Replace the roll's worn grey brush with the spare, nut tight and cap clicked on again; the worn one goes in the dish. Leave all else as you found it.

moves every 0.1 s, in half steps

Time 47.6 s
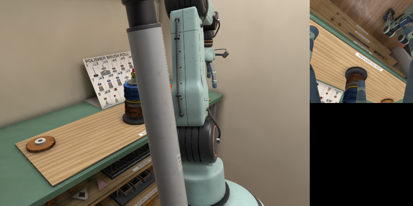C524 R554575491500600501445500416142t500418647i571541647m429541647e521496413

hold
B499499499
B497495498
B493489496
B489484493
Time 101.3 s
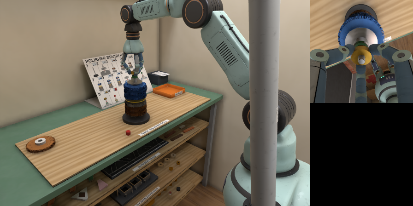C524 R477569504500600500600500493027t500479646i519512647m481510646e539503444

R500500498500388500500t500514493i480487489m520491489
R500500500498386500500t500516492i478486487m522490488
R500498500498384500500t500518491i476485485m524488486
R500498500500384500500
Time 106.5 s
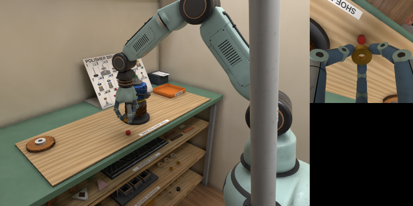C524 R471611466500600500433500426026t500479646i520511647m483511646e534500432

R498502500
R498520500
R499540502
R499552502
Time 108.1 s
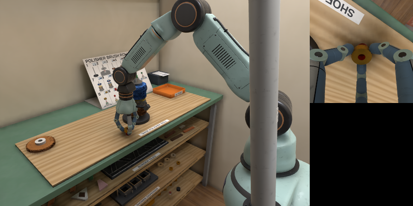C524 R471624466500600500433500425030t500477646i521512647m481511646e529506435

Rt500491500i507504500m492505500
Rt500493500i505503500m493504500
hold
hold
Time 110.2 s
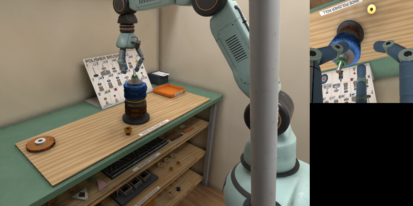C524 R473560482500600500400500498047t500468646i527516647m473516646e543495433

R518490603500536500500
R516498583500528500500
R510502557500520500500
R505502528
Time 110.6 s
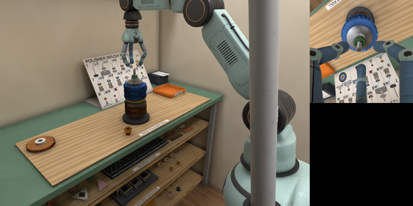C524 R476557501499600499403500523047t500468646i527516647m473516646e539503443

R502500510502502500500
R500500500
hold
hold
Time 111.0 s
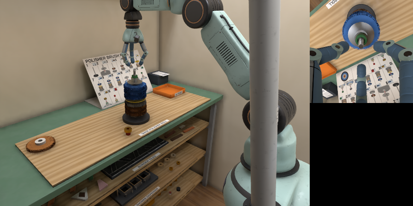C524 R477557503500600500403500525047t500468646i527516647m473516646e539503444

hold
R500510500t500488500i511506500m489506500
R500520500t500476500i521512500m479512500
R500526500t500468500i529517500m471516500
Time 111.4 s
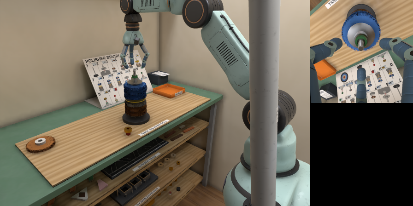C524 R477559503500600500403500525069t500456647i537521647m463521647e539503443

R500530500
R500546500i512507499
R500564500t500496500
R500578500
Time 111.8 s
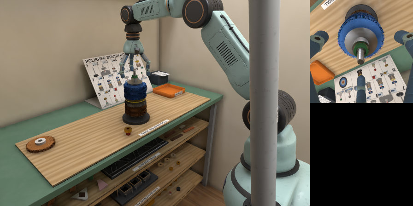C524 R477572504500600500403500525117t500433647i558533647m442533647e539503444

R500578500
R500560500
R500540500
R502518500
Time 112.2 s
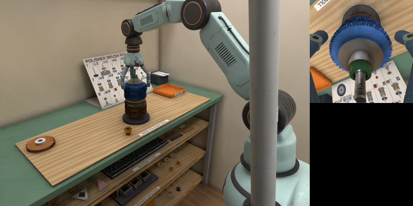C524 R477583504500600500403500525118t500433647i558534647m442533647e538504444

R502506500
R500500500
hold
Rt500506500i496498500m505498500
hold
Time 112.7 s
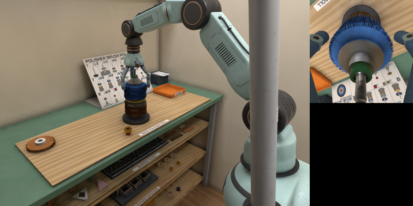C524 R477583504500600500403500525113t500436647i556533647m444532647e538504444

Ri496498500m505498500
Ri496498500m505497500
Rt500501500i496498500
Rt500502500i496498500m504497500
Rt500503500i501500500m500499500
Rt500499500i500499500m501499500
Rt500508500i488493500m512493500
Rt500517500i475486498m524486498
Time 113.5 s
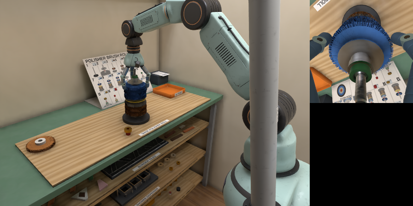C524 R477583504500600500403500525103t500440647i552530647m450529646e538504444

Rt500525498i468482495m532482494
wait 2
Rm530483495
Ri469482495
R500498498
R500488500
R500474500
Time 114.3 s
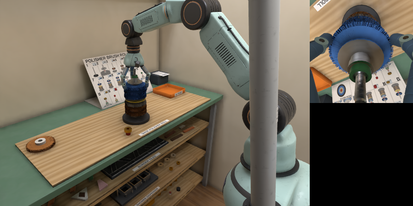C524 R477583504500600500403500525100t500441647i551530647m451528646e538504444

R500456500
R500442500
R500434500
R500432500
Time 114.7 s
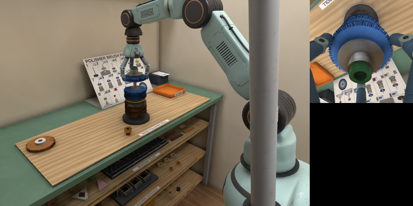C524 R477572504500600500403500525100t500441647i551529647m451528646e539503443

R500430500
R500434500
R500446500
R500462500
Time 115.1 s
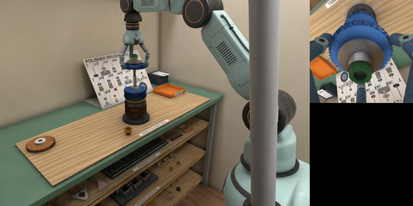C524 R477558504500600500403499525100t500441647i551529647m451528647e539503443

R500478500
hold
hold
hold
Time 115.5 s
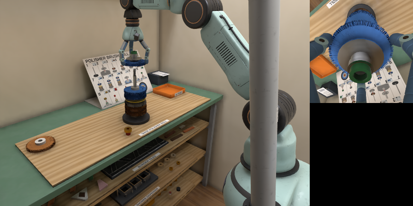C524 R477555504500600500403500525100t500441647i551530647m451528647e539503444

R517500512500506500500
R540500528500512500500
R564498544500518500500
R579498555500524500500i470481495m531484494
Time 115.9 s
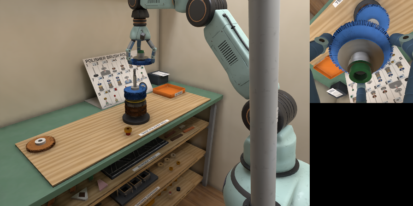C524 R484555509500600500406500533100t500441647i551530647m451528647e542502445

R587502561500526498500
R589506563500526498500
R586516560500528500500
R584528558502530500500
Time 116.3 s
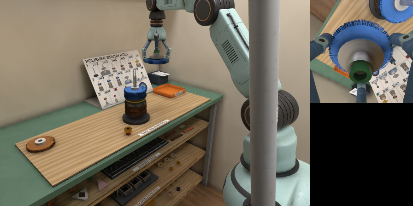C524 R505558524500600500416500554100t500441647i551529647m452528646e549501450

R579544555502532500500
R569560549500534500500
R557578540500532498500
R547588532501530498500
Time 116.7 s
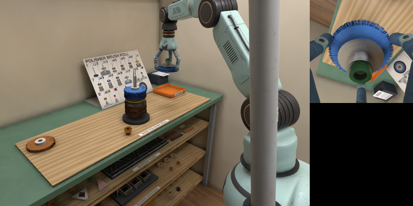C524 R518570534500600499429500571100t500441647i551529647m452528646e554503456

R535598525502530500500
R525598517502528500500
R522602513502526500500
R522604513502526500500
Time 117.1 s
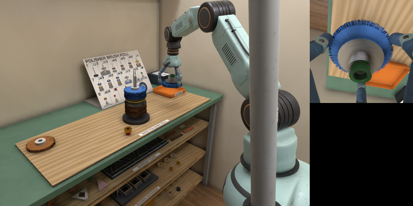C524 R525595539500600500448500585100t500441647i551529647m452528646e554508461

R522602513500524500500i469482495m529484495
R519598512500524500500
R513586509502518500500
R507572504502510500500
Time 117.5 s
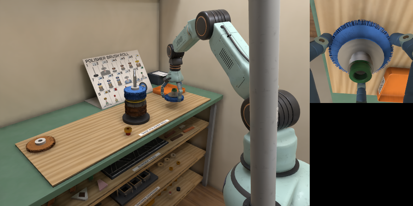C524 R528616541501600500462500592100t500441647i551529647m452528646e554515467

R502560500
R500548500
R500534500
R501522498
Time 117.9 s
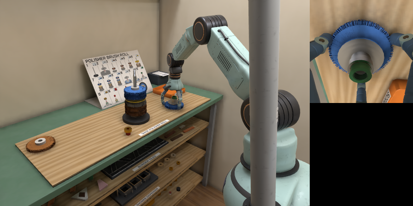C524 R528625542501600500462500593100t500441647i551529647m452528646e552520470

R500510498
hold
R500500500
hold
R500502500t500518499i476486498m522488497
Rt500506500i492495500m508496500
Rt500499500i501500500m499501500
Rt500497500i503501500m497502500
Rt500495500i504502500m496502500
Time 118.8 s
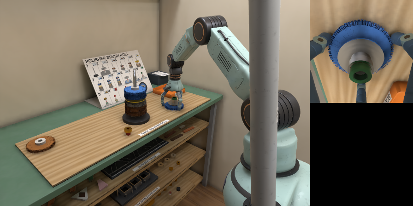C524 R528626541500600500462500593103t500439647i553530646m450529646e552520471

Rt500492500i508505500m491505500
Rt500494500i505504500m493504500
Rt500498500i502501500
hold
Rt500501500
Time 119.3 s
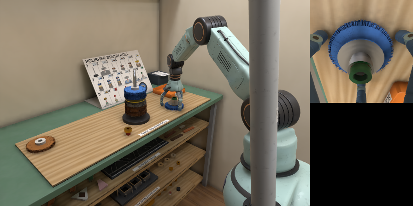C524 R528627541500600500462500593119t500432647i559534647m442533647e552520471

R500496500i499500500
R500478500
R500456500
R498430499500500502500
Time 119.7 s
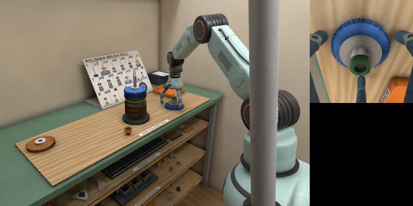C524 R528622541500600500462500593118t500433647i558534647m442534647e553518469

R495410497502498501500
R492400492505494503500
R486398485509490504500
R483400481512488505500
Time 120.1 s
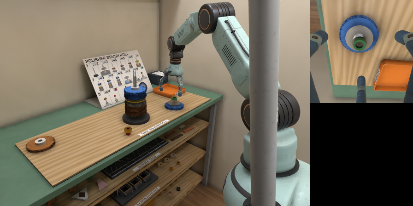C524 R526601540498600505459495591118t500433647i558534647m442534647e555507461

R481398482512488505500
R481400482512488505500
R476400479512486505500
R470406470512486507500
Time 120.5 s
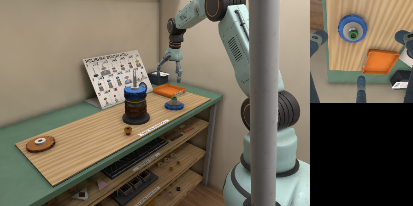C524 R522579535492599514450484585118t500433647i558534647m442534647e558497449

R460414462512486507500
R450426452513486509500
R441438444513484509500
R436456437513484509500
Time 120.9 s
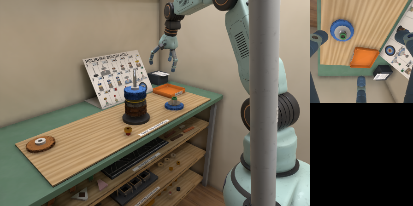C524 R513564527485597521444474579118t500433647i558534647m442534647e560489436

R430470430513486509500
R425484429511486510500
R425494429509486510500
R425498429509486510500
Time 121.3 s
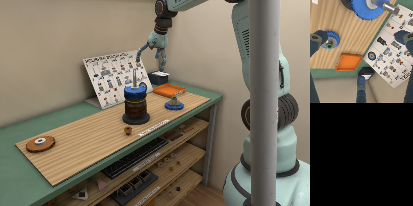C524 R496559510475593528437462568118t500433647i558534647m442534647e563484425

R431500434509488510500
R444500448506492509500
R463500464503494505500
R481500482
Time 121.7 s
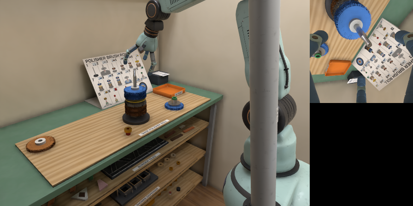C524 R484558498468589531435455562118t500433647i558534647m442534647e564483420

R495500495500498502500
hold
hold
Rt500510500i505503501m493504501
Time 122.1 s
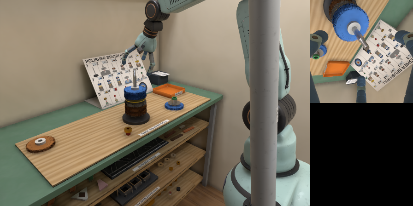C524 R483558498467589531435455561118t500433647i558534647m442534647e564482419

Rt500533500i506503501m494503501
Rt500528503i506503500m494504500
Rt500531498i507504499m493504499
Rt500538486i507504499m493504499
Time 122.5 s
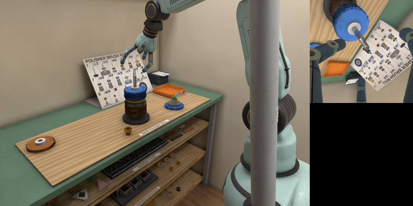C524 R483558498467589531435455561109t500466648i566538647m433539647e564482420

Rt500539477i507504499m494504499
Rt500533474m497502499
Rt500524478
Rt500519483
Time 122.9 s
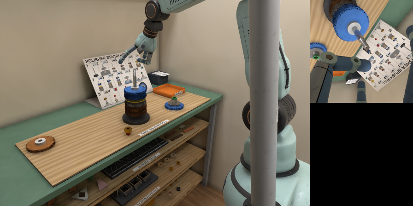C524 R483558498467589531435455561104t500512620i573542646m427542646e564482420

Rt500516485
Rt500511491
hold
R500504500t500502502
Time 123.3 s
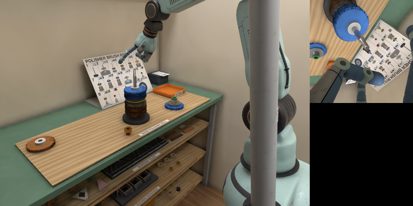C524 R483558498467589531435455561115t500529606i573542646m427542645e564482420

R500518500t500500498
R500536500t500499498
R500560500t500498499
R500580500t500498499
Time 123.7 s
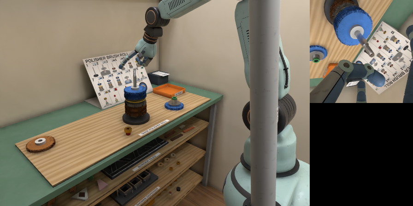C524 R483566498467589531435455561115t500528605i573542646m427542645e562483421

R500590500t500499498
R500592500t500500497
R500582498t500500496
R500570498t500500496
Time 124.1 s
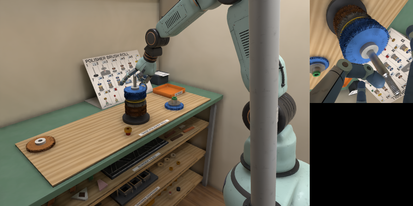C524 R483583498467589531435455561114t500527602i573542646m427542645e557486426

R502550500t500500497
R502532500
R500516500
Rt500500501
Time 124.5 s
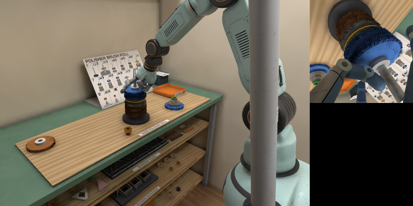C524 R483593498467589531435455561114t500527599i573542646m427542645e554488429

hold
hold
Rt500499497i499500499m503498500
Ri493496502m508495503
Ri486492505m514492505
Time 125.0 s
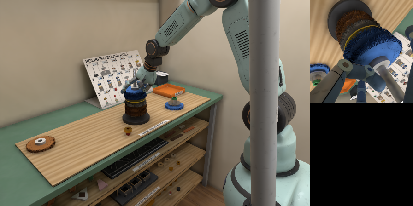C524 R483593498467589531435455561111t500527598i572541646m429541646e554488429

Ri486492504m514492504
Ri486492504m514492504
Ri486492503m514492503
Ri486492502m514493502
R501502498t500501501i486493502m515494502
